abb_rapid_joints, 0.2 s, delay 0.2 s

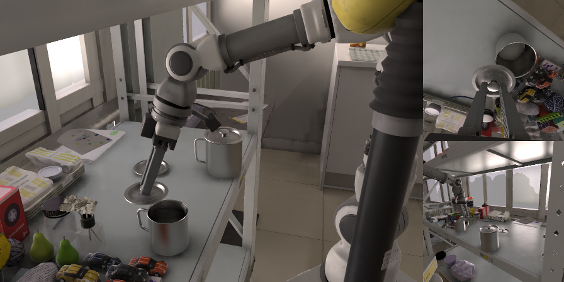R joints -12 -6 37 114 13 52 -27, 261 344 118, 12 33 -94, -94 34 0, 21. Torso joints 150. Camera -330 539 485, 79 -45 -41, -49 -87 0
MoveAbsJ [-11.6,-5.5,37.2,113.6,13.1,52.3,-27.1], vmax, fine, tool0;
g_MoveTo 21.5;
Set_torso [149.5];

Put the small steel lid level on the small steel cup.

MoveAbsJ [-14.5,-13.4,34.4,121.2,18.5,52.2,-29.7], vmax, fine, tool0;
g_MoveTo 0.2;
